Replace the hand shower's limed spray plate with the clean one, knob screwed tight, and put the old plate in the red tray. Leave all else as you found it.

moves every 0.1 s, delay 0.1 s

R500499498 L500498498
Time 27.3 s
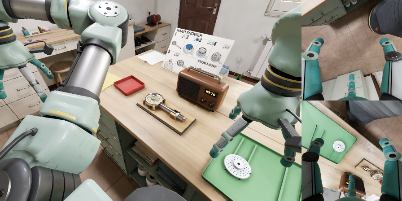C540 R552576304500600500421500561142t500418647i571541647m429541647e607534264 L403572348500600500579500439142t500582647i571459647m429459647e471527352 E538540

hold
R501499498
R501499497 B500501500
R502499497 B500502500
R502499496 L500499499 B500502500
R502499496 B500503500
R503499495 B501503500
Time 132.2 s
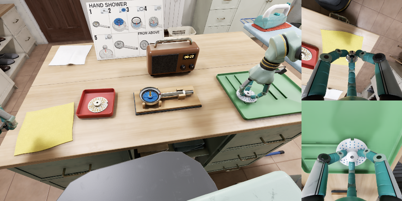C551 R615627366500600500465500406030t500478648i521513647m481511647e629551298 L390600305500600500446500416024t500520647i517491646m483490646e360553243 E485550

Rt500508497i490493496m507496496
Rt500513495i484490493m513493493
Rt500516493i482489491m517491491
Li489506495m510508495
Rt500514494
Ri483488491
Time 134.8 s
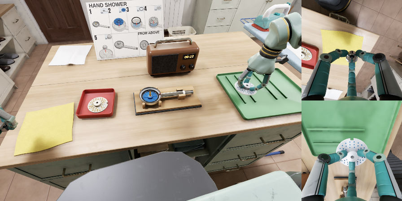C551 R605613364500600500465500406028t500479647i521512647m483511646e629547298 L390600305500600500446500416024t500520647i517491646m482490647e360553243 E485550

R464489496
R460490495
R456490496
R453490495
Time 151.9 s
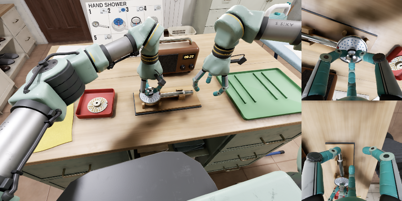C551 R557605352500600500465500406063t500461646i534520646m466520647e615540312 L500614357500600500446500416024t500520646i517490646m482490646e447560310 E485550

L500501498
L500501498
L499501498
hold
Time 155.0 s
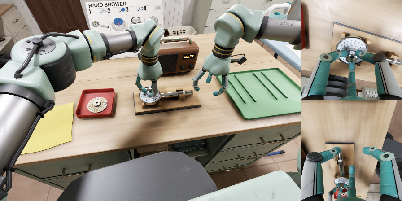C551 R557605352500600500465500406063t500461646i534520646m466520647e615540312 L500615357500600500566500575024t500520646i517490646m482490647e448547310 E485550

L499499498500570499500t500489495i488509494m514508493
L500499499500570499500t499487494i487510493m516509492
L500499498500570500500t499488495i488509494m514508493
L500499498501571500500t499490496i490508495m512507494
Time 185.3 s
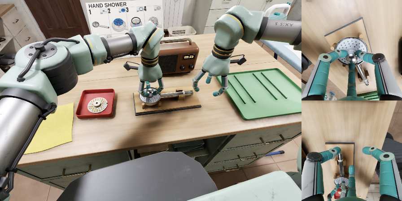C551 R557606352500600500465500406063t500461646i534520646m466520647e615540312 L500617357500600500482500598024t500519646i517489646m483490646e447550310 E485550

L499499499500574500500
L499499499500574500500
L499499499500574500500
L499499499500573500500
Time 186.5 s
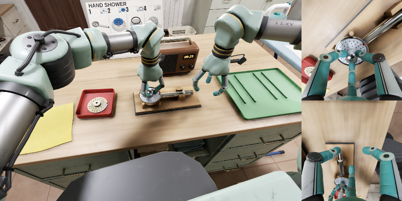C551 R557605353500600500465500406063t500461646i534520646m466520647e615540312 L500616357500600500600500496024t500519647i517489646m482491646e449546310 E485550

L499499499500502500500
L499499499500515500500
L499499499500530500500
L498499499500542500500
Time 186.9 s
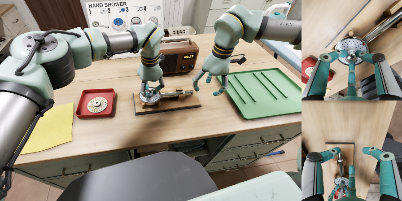C551 R557605353500600500465500406063t500461646i534520646m466520647e615540312 L500616357500600500600500492024t500519647i517489646m482490646e449545310 E485550

L499499499500549500500
L499499499500551500500
L499499499500550500500
L498499499501537500500
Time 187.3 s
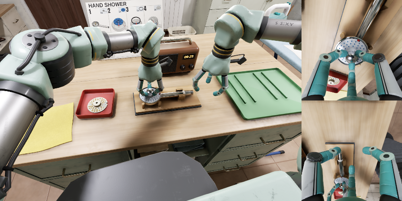C551 R557605353500600500465500406063t500461646i534520646m466520647e615540312 L500616357500600499586500449024t500519647i517490646m482490646e449544310 E485550

L498499499500523500500
hold
hold
hold
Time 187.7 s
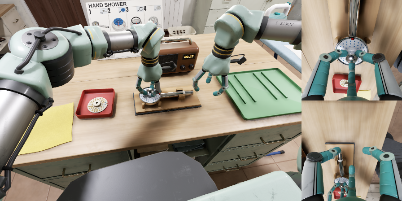C551 R557605353500600500465500406063t500461646i534520646m466520647e615540312 L500616357500600500565500424024t500519647i517490646m483490646e449544310 E485550

hold
L499499499501515500500
L499500499501530499500
L499500499501543499500
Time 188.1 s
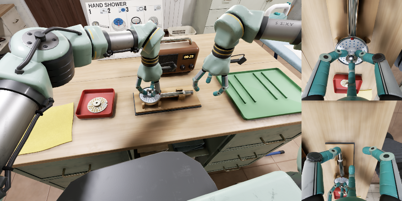C551 R557605353500600500465500406063t500461646i534520646m466520647e615540312 L500616357500600499563500422024t500519647i517490646m483490646e449544310 E485550

L499500499500549500500
L499500499500551500500
L499500499500550500500
L499500499500538500500
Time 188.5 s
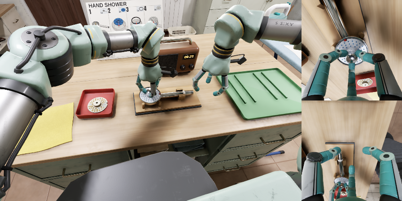C551 R557605353500600500465500406063t500461646i534520646m466520647e615540312 L500616357500600500522500402024t500519647i517490646m483490646e450543310 E485550

hold
hold
hold
hold
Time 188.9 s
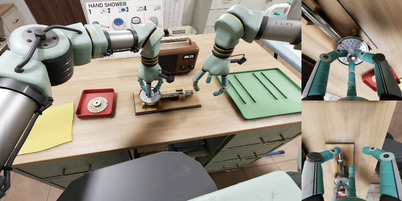C551 R557605353500600500465500406063t500461646i534520646m466520647e615540312 L500616357500600500489500401024t500519647i517490646m483490646e450543310 E485550

hold
L499499499t500490495i490508495m512506494
Lt500497499i497503499m504502499
L499498499t500501500i501500500m499500500
L499498499500496500500t500502500i502499500m498499500
L499499498500479500500t500503500i502498500m497498500
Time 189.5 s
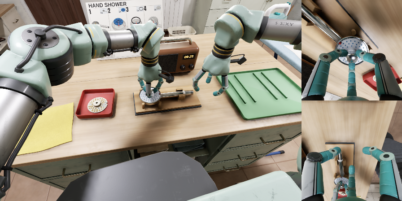C551 R557605353500600500465500406063t500461646i534520646m466520647e615540312 L500616357500600500488500401026t500521647i519490646m482490646e450542309 E485550

L499499498500459500500t500503500i503498500m497497500e500507500
L499499498501442500500t500509499i507496500m494496500
L499498498501433500500t500507499i505497500
L499498498500429500500m496498500
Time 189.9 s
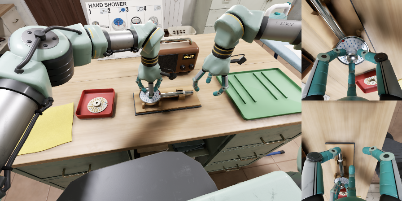C551 R557605352500600500465500406063t500461646i534520646m466520647e615540312 L500616357500600500519500402035t500526647i522487646m478487646e449543309 E485550

L499498498500428500500t500501500
L499499498500428500500
L499499498500428500500
L499499498501428500500
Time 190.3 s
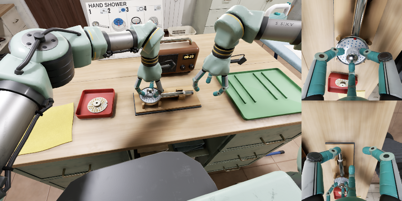C551 R557605352500600500465500406063t500461646i534520646m466520647e615540312 L500616357500600500580500440044t500531646i526485646m475485646e449544310 E485550

L499498498501427500500
L500498498501427500500e501511501
L499498498500427500500
L499499498500428500500
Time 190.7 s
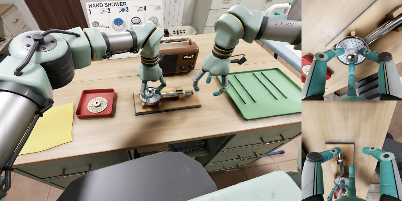C551 R557605352500600500465500406063t500461646i534520646m466520647e615540312 L500616357500600500599500511044t500531646i526485646m475485646e448546310 E485550

L499499498500428500500
L500499498500428500500
L500499498500428500500
L500499498500427500500
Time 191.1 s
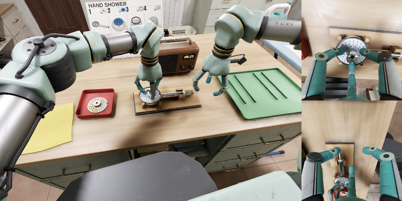C551 R557605352500600500465500406063t500461646i534520646m466520647e615540312 L500616357500600500566500575044t500531646i526485646m475485646e448548310 E485550

L499499498500427500500
L499499498500427500500
L499499498500428500500
L499498498500428500500
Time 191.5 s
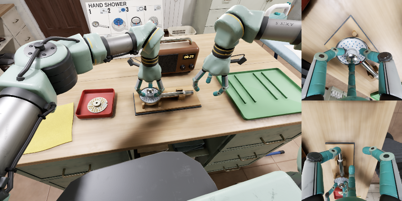C551 R557605352500600500465500406063t500461646i534520646m466520647e615540312 L500616357500600500496500600044t500531646i526485646m475485646e447550310 E485550

L499499498500428500500
L499498498500428500500
L499499498500428500500
L499498499500428500500
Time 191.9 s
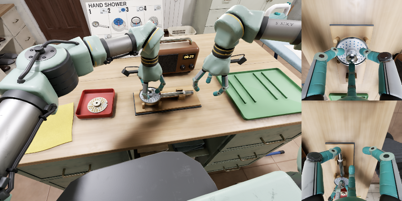C551 R557605352500600500465500406063t500461646i534520646m466520647e615540312 L500616357500600500430500571044t500531646i526485646m474485646e447552310 E485550

Re498502502 L499499498500427500500e504513500
L499499499500427500500
L500499498500427500500
L499498499500428500500
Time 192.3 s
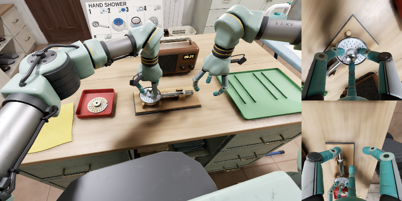C551 R557605352500600500465500406063t500461646i534520646m466520647e615540312 L500616357500600500401500513044t500531646i526485646m474485646e447555310 E485550

L499498498500431500500
L499498498500449500500
L499499498500469500500
hold
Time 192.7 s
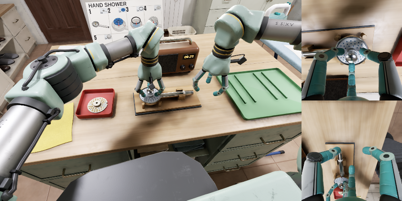C551 R557605352500600500465500406063t500461646i534520646m466520647e615540312 L500616357500600500422500438044t500531646i526485646m474485646e447558310 E485550

hold
hold
hold
Lt500497500i497502500m503502500
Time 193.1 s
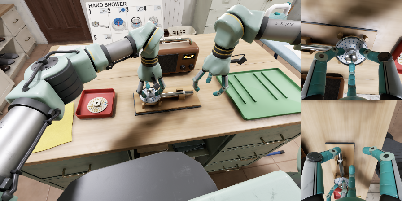C551 R557605352500600500465500406063t500461646i534520646m466520647e615540312 L500616357500600500430500429044t500531646i526485646m474485646e447559310 E485550

Lt500496500i496502500m504502500
Lt500496500i496502500
Lt500496500i496502500m504502500
Lt500496500i496502500m504502500
Lt500496500i496502500m504502500
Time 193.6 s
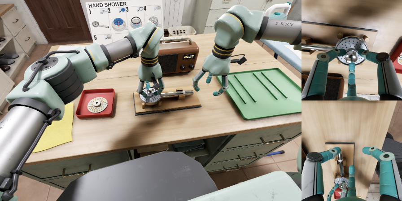C551 R557605352500600500465500406063t500461646i534520646m466520647e615540312 L500616357500600500430500429034t500526646i521488646m478488646e447559310 E485550

Lt500496500i496502500m504502500
Lt500496500i500501500m504502500
Lt500496500i501500500m499500500
Lt500498499i496502498m503502498
Lt500494497i489506495m509506495
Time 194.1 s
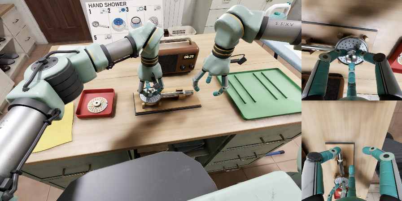C551 R557605352500600500465500406063t500461646i534520646m466520647e615540312 L500616357500600500430500429025t500520646i518489646m482490646e447559310 E485550

Lt500490495i484509492m515509492
Lm515508493
Li485509493
Lt500490496
Lt500490495i485509492
Lt500489495i484509492m515508492
Lm516508492
L499498498500502500500
L499498498500514500500
L499498498500529500500
L499499498500541500500
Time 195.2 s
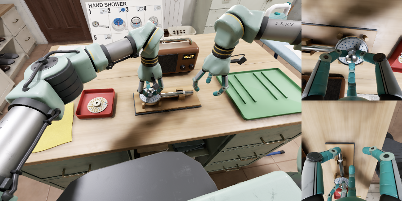C551 R557605352500600500465500406063t500461646i534520646m466520647e615540312 L500616357500600500426500433024t500520646i517489646m483491646e447559310 E485550

L499499498500547500500
L499499498500549500500
L499499498500550500500
L499499498500550500500
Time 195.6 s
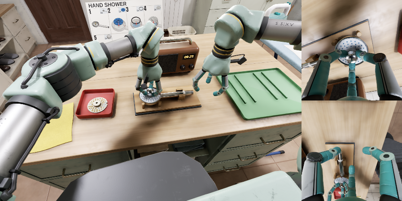C551 R557605352500600500465500406063t500461646i534520646m466520647e615540312 L500616357500600500403500474024t500520646i517489646m483491646e447556310 E485550

L498499498501548500500
L499499498500536500500i486511492m517505492
L498499498500522500500
hold
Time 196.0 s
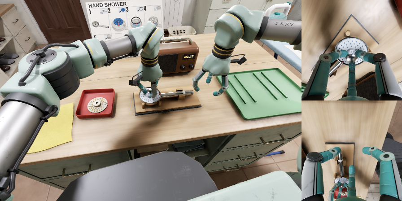C551 R557605352500600500465500406063t500461646i534520646m466520647e615540312 L500617357500600500402500520024t500520646i517489646m483491646e447554310 E485550

hold
hold
hold
L499499499500513500500
L499499499500526500500e504501499
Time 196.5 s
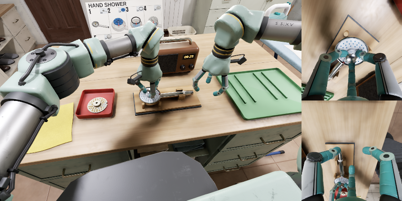C551 R557605352500600500465500406063t500461646i534520646m466520647e615540312 L500617357500600500403500525024t500520646i517490646m483490646e447554310 E485550

L499499499501537500500
L499499499501542500500
L499499499501544500500
L499499499500543500500
